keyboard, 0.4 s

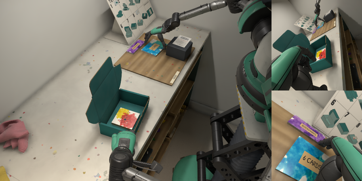R 139 868 1302, -1 100 0, -84 -1 54, 96, tips 15 -20 119, 21 112 121, 4 114 121, -12 115 117, -28 110 98. L -3 755 485, 1 95 32, -8 32 -94, 45, tips 15 -6 122, 15 -88 122, 6 -44 74, -10 -40 66, -22 -39 60. Base. Camera 906, 2 70 72, 100 -2 0

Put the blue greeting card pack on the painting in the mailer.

R> f11
